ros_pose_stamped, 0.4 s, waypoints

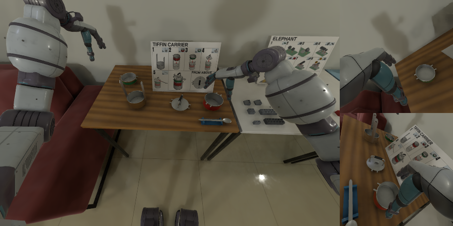R 713 -240 116, 0 0 -100, 65 76 0, 119, tips 21 -14 152, 30 130 154, 6 130 155. L 873 453 243, 0 0 -100, -100 0 0, 119, tips 21 14 152, 30 -130 154, 6 -130 154. Base. Head 3 54. Camera 226 4 560, 59 3 -81, 5 -100 0
right_pose: {position: {x: 0.7128, y: -0.2395, z: 0.1159}, orientation: {x: -0.345, y: -0.939, z: 0.000, w: 0.001}}
right_gripper: {position: 0.1190}
right_thumb: {thumb_x: 0.0213, thumb_y: -0.0136, thumb_z: 0.1519}
right_index: {index_x: 0.0299, index_y: 0.1296, index_z: 0.1536}
right_middle: {middle_x: 0.0058, middle_y: 0.1303, middle_z: 0.1545}
left_pose: {position: {x: 0.8729, y: 0.4530, z: 0.2428}, orientation: {x: 0.707, y: -0.707, z: 0.000, w: 0.001}}
left_gripper: {position: 0.1190}
left_thumb: {thumb_x: 0.0214, thumb_y: 0.0135, thumb_z: 0.1519}
left_index: {index_x: 0.0299, index_y: -0.1296, index_z: 0.1536}
left_middle: {middle_x: 0.0058, middle_y: -0.1301, middle_z: 0.1545}
base: {forward: 0.0000, left: 0.0000, turn_left: 0.000}
head: {pan: 0.051, tilt: 0.942}

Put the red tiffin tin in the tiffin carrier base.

right_pose: {position: {x: 0.7107, y: -0.2378, z: 0.0483}, orientation: {x: -0.342, y: -0.940, z: 0.000, w: 0.001}}
right_thumb: {thumb_x: 0.0212, thumb_y: -0.0135, thumb_z: 0.1519}
right_index: {index_x: 0.0300, index_y: 0.1295, index_z: 0.1536}
left_pose: {position: {x: 0.8727, y: 0.4528, z: 0.2430}, orientation: {x: 0.707, y: -0.707, z: 0.000, w: 0.000}}
base: {forward: 0.0001, left: 0.0000, turn_left: 0.000}
